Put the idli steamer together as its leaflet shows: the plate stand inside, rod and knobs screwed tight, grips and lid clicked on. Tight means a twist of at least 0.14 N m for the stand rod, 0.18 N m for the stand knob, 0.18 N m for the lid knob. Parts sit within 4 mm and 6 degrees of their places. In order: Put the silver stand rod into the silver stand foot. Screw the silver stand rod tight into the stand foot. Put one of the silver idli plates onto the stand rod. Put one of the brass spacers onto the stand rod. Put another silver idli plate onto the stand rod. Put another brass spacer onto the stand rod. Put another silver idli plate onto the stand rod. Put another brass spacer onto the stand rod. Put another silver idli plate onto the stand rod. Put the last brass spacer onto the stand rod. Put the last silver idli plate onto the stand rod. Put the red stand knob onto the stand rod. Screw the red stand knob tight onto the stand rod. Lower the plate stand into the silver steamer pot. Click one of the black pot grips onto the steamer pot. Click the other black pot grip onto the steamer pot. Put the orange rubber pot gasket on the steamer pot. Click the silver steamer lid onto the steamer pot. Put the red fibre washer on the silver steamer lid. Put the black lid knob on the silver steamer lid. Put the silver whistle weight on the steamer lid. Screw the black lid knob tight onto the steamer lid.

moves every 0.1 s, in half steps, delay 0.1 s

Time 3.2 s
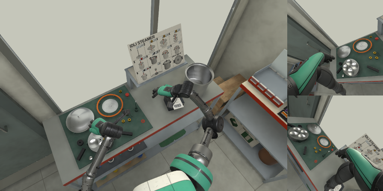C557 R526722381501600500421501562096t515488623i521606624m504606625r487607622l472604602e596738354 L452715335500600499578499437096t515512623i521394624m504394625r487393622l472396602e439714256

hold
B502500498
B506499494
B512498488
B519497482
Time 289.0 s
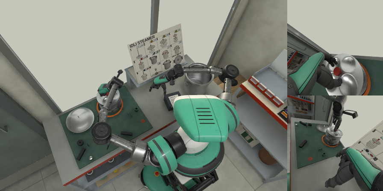C557 R523760421494597476404501527060t516496625i515598626m506543574r490540566l478539560e634727433 L437770425501600500598499480048t515485624i524422625m506422625r490459565l479461559e447717332

L501500498497392501500
L503500499496392500500e565500598
L503502499496392498500e577498597
L503496499497424501500
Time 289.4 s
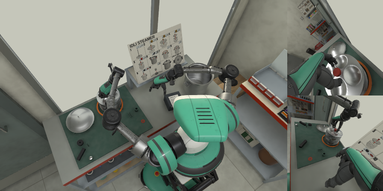C557 R523761421494597476404501527060t516496625i515598626m506543574r490540566l478539560e634727433 L437771425500600499583500556048t515485624i524422625m506422625r490460566l479461559e458718351

L503496499497466501500
hold
L501500498
hold
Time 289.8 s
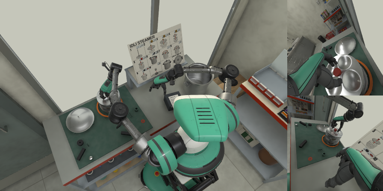C557 R523760421494597476404501527060t516496625i515598626m506543574r490540566l478539560e634727433 L437770425500600498566501575048t515485624i524422625m506422625r490460566l479461559e466718360

hold
hold
hold
L502498501503502499500t500496500i500504500m500504500
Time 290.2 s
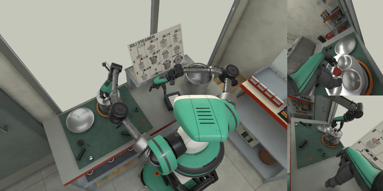C557 R523761421494597476404501527060t516496625i515598626m506543574r490540566l478539560e634727433 L437770425500600498567501574048t515485624i524422625m506422625r490460566l479461559e466718360

L505498502t500490500i500509500m500510500
L504498502502502501500t500488500i500512500m500512500
Lt500489500i500511500m500511500
L500500500500508500500t500496500i500505500m500506500
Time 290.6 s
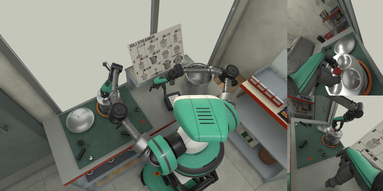C557 R523761421494597476404501527060t516496625i515598626m506543574r490540566l478539560e634727433 L437770425500600500568500573025t515474625i524433626m506434626r490460566l479461559e465718360

L500502500500520500500t500500499i500501500m500501500
L498502499500556500500t501484495i499508497m499508496r500500499l500500499e466472454
L498500499500594500500t503469488i498515495m499514493r500500497l500500497
L498500499500614500500t503471489l501500497
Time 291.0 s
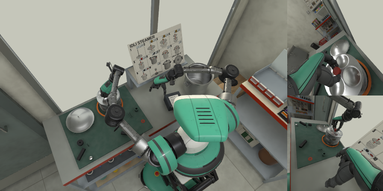C557 R523760421494597476404500527060t516496625i515598626m506543574r490540566l478539560e634727433 L437771425500600499591500541021t515472624i524435625m506436625r490460564l479461558e459713351

L500500500500618500500t504467486i497516494m500516493r500500497
L500500500500618500500t504464483i497519493m500518492r500500497l501499498e450498393
L500500500501618498500t504462481i497520492m499519491l500500498
L500500500501618498500t504464484i497519493m499518492r500500497l500500498e466518405
